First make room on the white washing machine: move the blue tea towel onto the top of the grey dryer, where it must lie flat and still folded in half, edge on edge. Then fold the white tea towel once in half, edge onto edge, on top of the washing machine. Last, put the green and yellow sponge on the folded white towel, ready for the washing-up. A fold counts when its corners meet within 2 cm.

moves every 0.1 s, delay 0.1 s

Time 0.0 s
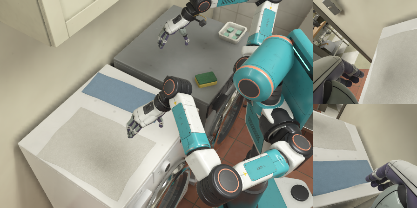C549 R517734541500600500402500481093t515490622i521603619m504605623r487605619l472601598e617695573 L487738432500600500598500519093t515510622i521397619m504395623r487394619l472398598e541711362

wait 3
Re500495501 Le501498499
Re500492502 L500501500e501496499
Re500490502 Le502494499
R500501500e500489502 Le502494499
Re500487503 Le502493499
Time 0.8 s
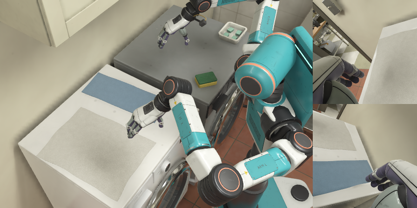C549 R517734541500600500402500481093t515490622i521603619m504605623r487605619l472601598e617692573 L488738432500600500598500519093t515510622i521397619m504395623r487394619l472398598e541709361

Re500485503 Le502492498
R501501500e500483503 Le502491498
Re499481503 Le502490498
Re498480503 Le503490498
Re498480503 Le502490499
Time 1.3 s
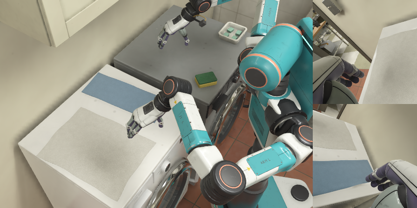C549 R517734541500600500402500481093t515490622i521603619m504605623r487605619l472601598e617683575 L487738432500600500598500519093t515510622i521397619m504395623r487394619l472398598e542704361

Re497481503 Le502490499
Re497481503 Le502490499
Re496481503 Le502490499
R501499500e496481503 Le502490499
Re495481503 Le502489499
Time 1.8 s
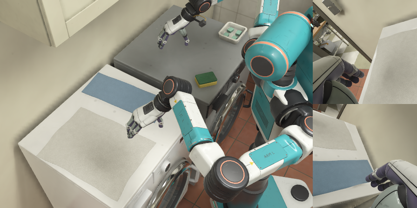C549 R517734541500600500402500481093t515490622i521603619m504605623r487605619l472601598e615671577 L487738432500600500598500519093t515510622i521397619m504395623r487394619l472398598e544697360

Re494481504 Le502489500
R500499500e493481504 Le502489500
Re493482504 L501499500e502489500
Re493485504 Le502490500
Re495488503 Le501492500
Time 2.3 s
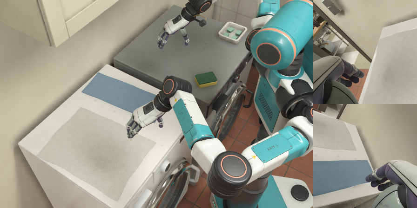C549 R517734541500600500402500481093t515490622i521603619m504605623r487605619l472601598e611661579 L488738432500600500598500519093t515510622i521397619m504395623r487394619l472398598e545691360

Re496491502 L500499500e501494500
Re497493502 Le501495500
R500498499e498495502 Le500496500
Re499497502
hold
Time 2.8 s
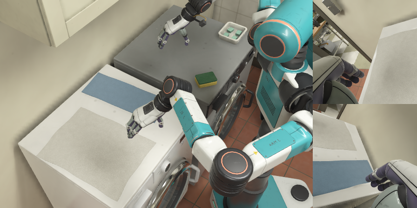C549 R517734541500600500402500481093t515490622i521603619m504605623r487605619l472601598e609658580 L488738432500600500598500519093t515510622i521397619m504395623r487394619l472398598e545689360

hold
hold
hold
R490504500500502500500t500502500i500498501m500498500r500498500l500498501
R478510499500505500500t500506500i500495502m500494500r500494500l500496502
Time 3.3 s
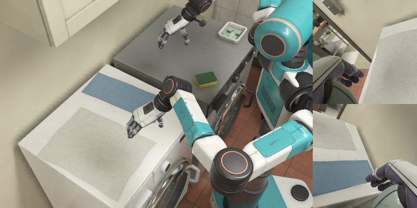C549 R515735541500600500402500483093t515491622i521603619m504605623r487605620l472601599e607659581 L488738432500600500598500519093t515510622i521397619m504395623r487394619l472398598e545689360

R466516498500508500500t500509500i500492502m500491500r500491500l500494503
R459519498500510500500t500511500i500490503m500489500r500490500l500494503
R456521498500510501500t500511500i500490502m500489500r500489500
R455521498500510501500t500511500m500489500r500489500l501495502
R455521498500511501500t500510500i500493501m500489500r500489500l501494502
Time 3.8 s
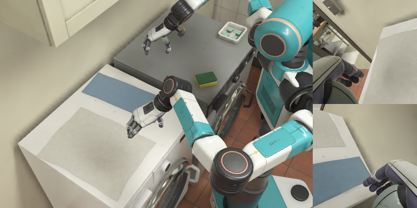C549 R493745540501600499400501499069t515506622i521590622m504589623r488590620l472593603e584681587 L488738432500600500598500519093t515510622i521397619m504395623r487394619l472398598e545689360

R455521498501511501500t500508500i500492501m500489500r500489500l500494502
R455521497501511500500t500506500i500493500m500495500r500496500l500495502
R455521497501511500500t500505500m500495500r500496500l500496502e460558480
R455521497501510501500t500505500i500498500m500497500r500497500l500495502e463547476
R455520497501510501500t500499500i500496500
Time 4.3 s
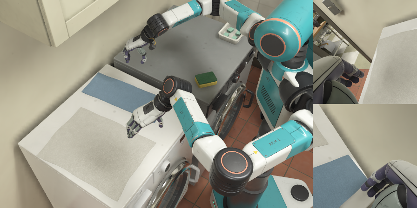C549 R471756539501600499402501518051t515515622i521581623m504579623r488580620l472586605e566708582 L487738432500600500598500519093t515510622i521397619m504395623r487394619l472398598e545689360

R456521498501510501500t500499500i500496500l500496501
R455521498501510501500t500501500l500496501 L500499500
R455521497501510501500t500501500i500499500m500499500 L500499499
R456520496501510501500t501510498i500495500m500497499
R460518497501510501500t500501500i500499500m500499500
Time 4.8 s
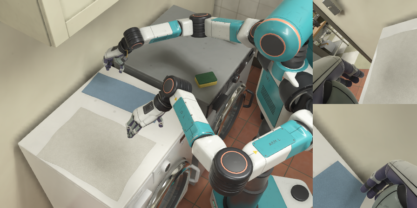C549 R447768537501600500407501537046t515516622i521578623m504577623r488578620l472580607e547726564 L487738432500600500598500519093t515510622i521397619m504395623r487394619l472398598e545689360

R465515498501508501500t500505499i500497500m500499500
R473511499501506501500t499497500i500502500m500502500
R482507500501504501500m500501500
R491502501
R497500501500501501500
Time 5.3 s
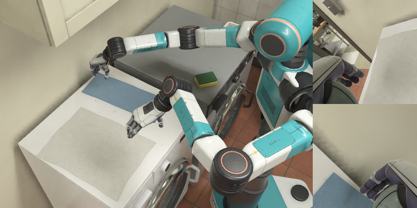C549 R432775536501600500412501548044t515518621i521577623m504577623r488578620l472579607e533730547 L487737432500600500598500519093t515510622i521397619m504395623r487394619l472398598e545689360

Rt500500501
L500500500
hold
hold
R501498500
hold
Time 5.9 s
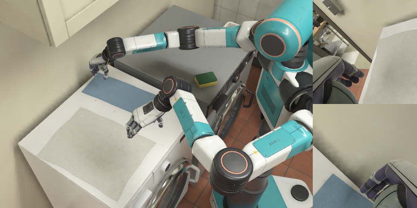C549 R432775537500600500412500548044t515518622i521577623m504577623r488578620l472579607e533730547 L487738432500600500598500519093t515510622i521397619m504395623r487394619l472398598e545689360

hold
hold
R502499501
hold
R498504501 L500500500
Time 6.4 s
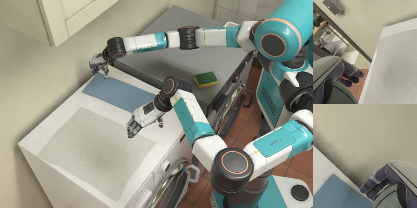C549 R432775537500600500412500548044t515518622i521577623m504577623r488578620l472579607e534730547 L488737432500600500598500519093t515510622i521397619m504395623r487394619l472398598e545689360

R495510502 L499500500
R494517503
R494524503500500501500
R495528503
R497527501
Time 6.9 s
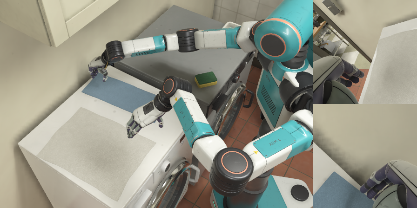C549 R429784538500600500412500548044t515518622i521577623m504577623r488578620l472579607e532732542 L487738432500600500598500519093t515510622i521397619m504395623r487394619l472398598e545689360

R499521501
R500515500
R500509500
hold
hold
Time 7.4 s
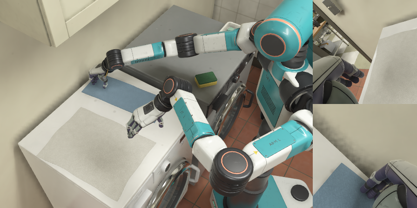C549 R428793538500600500412500548044t515518622i521577623m504577623r488578620l472579607e532734539 L488738432500600500598500519093t515510622i521397619m504395623r487394619l472398598e545689360

hold
R501500501
R501501501
R500502500
R500503500
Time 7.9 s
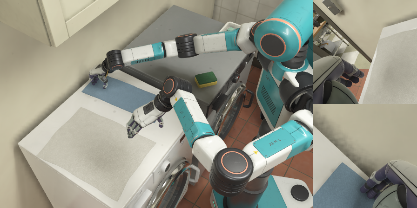C549 R428793538499600500412500548044t515518622i521577623m504577623r488578620l472579607e532734539 L488738432500600500598500519093t515510622i521397619m504395623r487394619l472398598e545689360

hold
R501503500t500500499
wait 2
R500503500t500499500
hold
Rt501500501
R501503500
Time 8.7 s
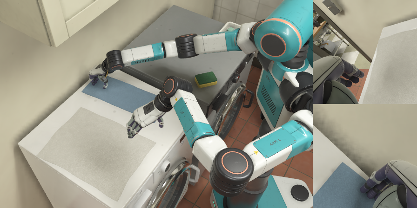C549 R428793538499600500412500548044t515518622i521577623m504577623r488578620l472579607e531734539 L488738432500600500598500519093t515510622i521397619m504395623r487394619l472398598e545689360

R501504500
hold
R501505500m500501501
hold
hold
Rm500501500
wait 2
Rt500503500i500497500m500496500r500496500l501496501
Rt500504500i500495500m500495500r500494500l501495501
Rl500495501
Rt500504500i500495500m500495500r500494500l500495500
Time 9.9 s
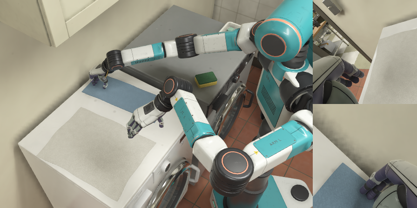C549 R428793538499600500412500548039t515519622i521573623m504573623r488573620l473575608e531734539 L488738432500600500598500519093t515510622i521397619m504395623r487394619l472398598e545689360

Ri500495500m500495500r500494500l500496500
Rt500504500i500495500m500495500r500494500l500496500
Rt501504500i500495500m500495500r500494500l500494500
Rt501505500i500495500m500495500r500494500l500494500
Ri500495499m500496500r500494500l500495500
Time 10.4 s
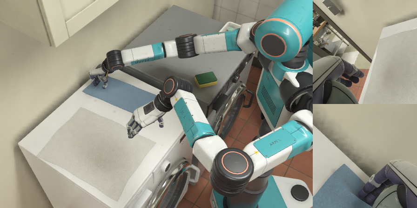C549 R428793538499600500412500548030t514521622i521566623m504567623r488565620l472568608e531734539 L488738432500600500598500519093t515510622i521397619m504395623r487394619l472398598e545689360

Rt500505500i500494499m500496500r500494500l500496500
Rt500505500m500496500r500494500l500496500
Rt500505500i500498500m500496500r500494500l500496500
Rt500505500m500496500r500494500l500496500
Rt501505500i500499500m500496500r500494499l500496500
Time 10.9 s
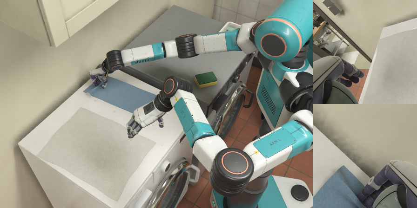C549 R428793538500600500412500548019t514526622i521560622m504560622r488556620l472561608e531734539 L488738432500600500598500519093t515510622i521397619m504395623r487394619l472398598e545689360

Rt501505500i500497499m500496500r500494499l500496500
Rt501505500i500496499m500496500r500495500l500495499
Rt500505500m500496500l500495499
Rt500505501i500502501m500496501r500498500
Rt500505501m500496501l501500500
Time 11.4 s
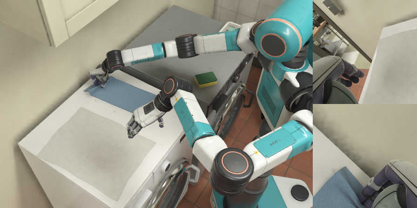C549 R428793538499600500412500548008t515532622i521557622m504553622r487548620l472554607e531734539 L488738432500600500598500519093t515510622i521397619m504395623r487394619l472398598e545689360

Rt500506500i500502500m500496500
R500505501t500507500i500497499m500495500
Rt501502499i500498499
Ri500502500l500499500
R501505501i500503501l500504501 L499500501
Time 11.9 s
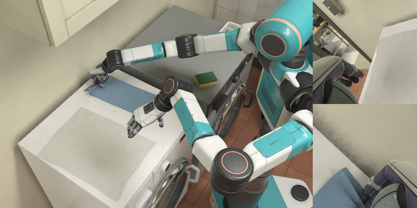C549 R428793539499600500412499548004t516535622i521558621m504549623r487548619l473555607e531734539 L488738432500600500598500519093t515510622i521397619m504395623r487394619l472398598e545689360

R501505499i500503501 L499500500
hold
Ri500499500
L500500500
hold
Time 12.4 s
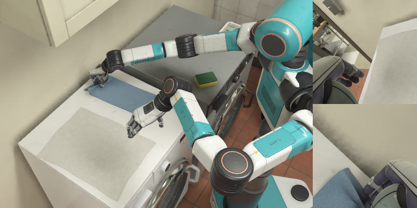C549 R428793538499600500412499548005t515534622i521560622m504548623r487548619l473559608e531734539 L488738432500600500598500519093t515510622i521397619m504395623r487394619l472398598e545689360

R501504500i500498499
Ri500496499
Ri500497499
Ri500502501
hold
hold
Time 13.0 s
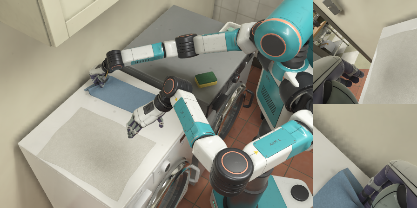C549 R428793538499600500412499548003t515534622i521557621m504548623r487548619l473559608e531734539 L488738432500600500598500519093t515510622i521397619m504395623r487394619l472398598e545689360

R501503500i500498500
Ri500496499
Ri500495499
R501504499i500496499
Ri500497499
Ri500496499
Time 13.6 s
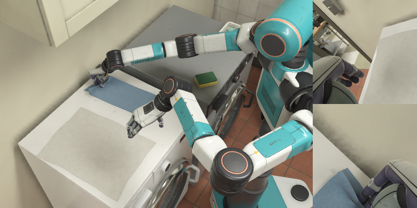C549 R428793538499600500412499548002t516534622i521554621m504548623r487548619l473559608e531734539 L488738432500600500598500519093t515510622i521397619m504395623r487394619l472398598e545689360

hold
hold
R501503500i500496499
Rt500508498m500497499l500499500
Rt502520493i499491497m501494497l500498500
Rt504531485i498486494m501491495
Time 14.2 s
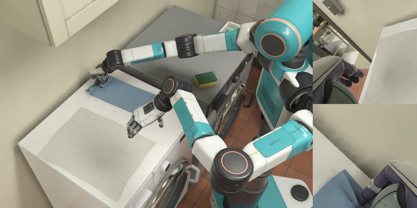C549 R428793539499600500412499548000t516534622i521551620m504548623r487548619l473558608e531734539 L488738432500600500598500519093t515510622i521397619m504395623r487394619l472398598e545689360

R501504500t504533482i498484492m501490494l500498500
Rt504534482
hold
Rl500499500
Rl500499500
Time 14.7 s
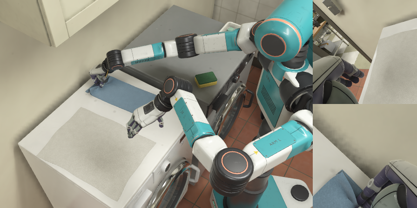C549 R428793539499600500412499548000t516537622i522551620m506548623r487548619l473556607e531734539 L488738432500600500598500519093t515510622i521397619m504395623r487394619l472398598e545689360

Rl500499500
Rl500499500 L500499500
Rl500499500
R501504499l500499500 L499500500
R501504500l500498500 L499500501
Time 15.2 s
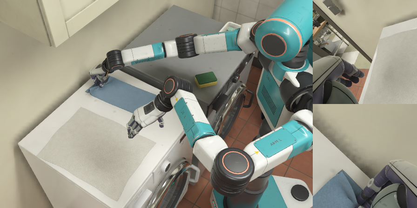C549 R428793538499600500412499548000t516537622i522552620m506549623r487548619l472554607e532734539 L488737432500600500598500519093t515510622i521397619m504395623r487394619l472398598e545689360

hold
hold
R501504499l501498500 L501500500
hold
L500500500
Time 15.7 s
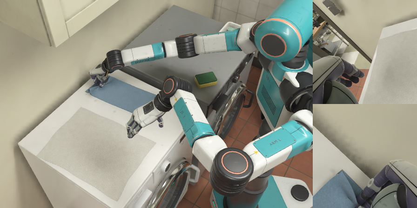C549 R428793538499600500412499548000t516537622i522552620m506549623r487548619l473552607e532734539 L488737432500600500598500519093t515510622i521397619m504395623r487394619l472398598e545689360

R500497500
R501491500500499499500
R504485502500501499500
R508480504500504500500
R510482507500505500500
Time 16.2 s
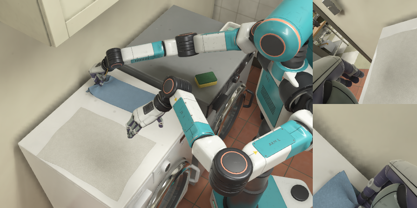C549 R429790539500600500413500548000t516537622i522552620m506549623r487548619l473551606e532734541 L487738432500600500598500519093t515510622i521397619m504395623r487394619l472398598e545689360

R509487507500505500500
R507493505500504500500
hold
hold
hold
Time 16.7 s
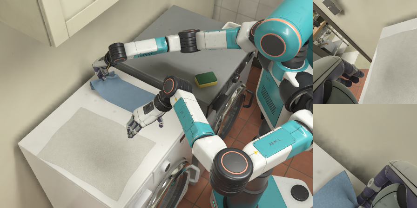C549 R433784541500600500416500555000t516537622i522552620m506549624r487548619l473551606e535733546 L488738432500600500598500519093t515510622i521397619m504395623r487394619l472398598e545689360

hold
hold
R507498506500504500500
R516497513500509500500
R524496521500513500500
R529496524500516499500
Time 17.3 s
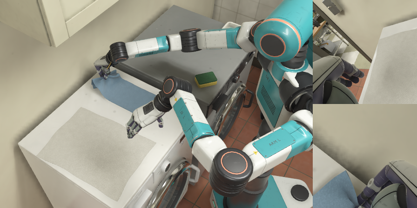C549 R436783544500600500420500560000t516537622i522552620m506549624r487548619l473551606e537734548 L487738432500600500598500519093t515510622i521397619m504395623r487394619l472398598e545689360

R531496526500517499500
R531496526500517500500
R531496527499517500500e518495521
R532497527499517499500e518493521
R532498528500517499500
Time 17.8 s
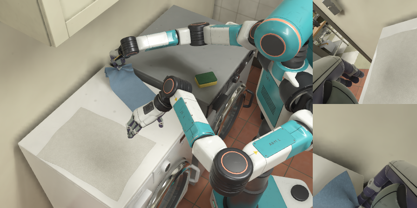C549 R454781559500600500445500584000t516537622i522552620m506549624r487548619l473551606e549732562 L488738432500600500598500519093t515510622i521397619m504395623r487394619l472398598e545689360

R533500528500516499500
R533500529500515499500
R533499530500515500500
R532499530500514500500
R532500530500512499500
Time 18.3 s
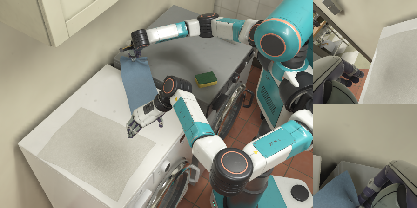C549 R472781575500600500472500596000t516537622i522551620m506549624r487548619l473551606e561728572 L488738432500600500598500519093t515510622i521397619m504395623r487394619l472398598e545689360

R532500530501512499500
R532499530503511500500
R531499530505510500500e518477516
R531499530507510500500
R531500530507510500500
